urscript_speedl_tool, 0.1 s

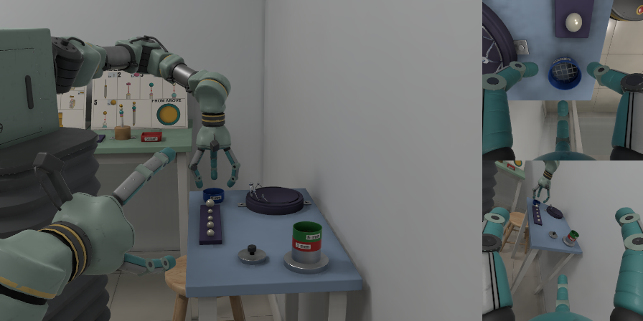R -134 237 622, 28 7 96, 96 1 -28, 142, tips 0 -82 147, 71 41 147, -71 41 147. L -71 417 1301, 1 100 0, -83 0 -56, 73, tips 0 45 147, 39 -23 146, -39 -22 146. Base. Camera 1279, 0 27 96, 100 0 0

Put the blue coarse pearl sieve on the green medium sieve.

speedl(in_tool([0.000, 0.000, 0.000, 0.00, 0.00, 0.00]), a=5) # right
rq_move(0) # right
set_thumb([0.000, 0.000, 0.000]) # right
set_index([0.000, 0.000, 0.000]) # right
set_middle([0.000, 0.000, 0.000]) # right
speedl(in_tool([-0.004, -0.003, 0.010, 0.00, 0.00, -0.03]), a=5) # left
rq_move(122) # left
set_thumb([0.000, 0.000, 0.000]) # left
set_index([0.000, 0.000, 0.000]) # left
set_middle([0.000, 0.000, 0.000]) # left
set_base([0.000, 0.000, 0.00])
